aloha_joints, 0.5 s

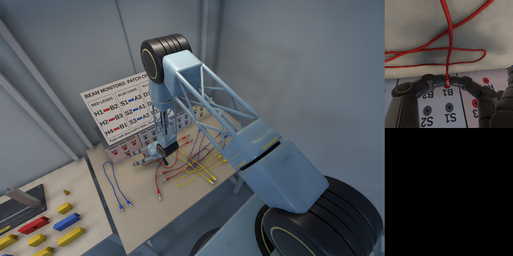R joints 3 72 3 106 -7 -38 -80, 778 17 44, 63 9 -77, 5 99 15, 5, tips 0 -18 160, 30 126 155, 0 11 160, -30 124 158. Torso joints 815. Camera 142 217 952, 51 -42 -75, -64 -77 0
[0.060, 1.262, 0.051, 1.856, -0.126, -0.662, -1.398, 0.03, 0.000, -0.018, 0.160, 0.030, 0.126, 0.155, 0.000, 0.011, 0.160, -0.030, 0.124, 0.158, 0.815]

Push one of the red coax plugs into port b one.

[0.066, 1.275, 0.050, 1.830, -0.136, -0.649, -1.394, 0.00, 0.000, 0.000, 0.148, 0.030, 0.128, 0.153, 0.000, -0.014, 0.143, -0.030, 0.126, 0.156, 0.815]
